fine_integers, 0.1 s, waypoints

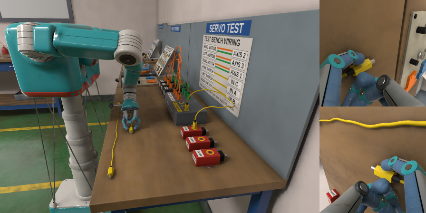R 337 -219 848, 6 -68 -73, 66 58 -48, 0, tips 0 26 79, 25 0 123, 0 25 123, 16 0 92. L 278 377 850, -6 68 -73, -75 46 48, 0, tips 0 -26 79, 25 0 123, 0 -25 123, 15 0 92. Base. Camera 426 -950 1256, 5 92 -39, 100 -5 0
33682,-21857,84827,9055,25068,-9480,0,0,2630,7850,2494,0,12303,0,2491,12303,1564,0,9160,27822,37727,85028,-11369,24631,10005,0,0,-2604,7865,2463,0,12302,0,-2488,12292,1450,0,9243,0,0,0

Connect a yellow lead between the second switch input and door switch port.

33732,-21784,84618,9145,25079,-9352,88,0,2378,8523,2484,0,12307,0,2535,12144,2028,0,8144,27766,37555,84835,-11368,24634,9994,0,0,-2338,8359,2494,0,12328,0,-2498,12289,1854,0,8473,6,-2,7
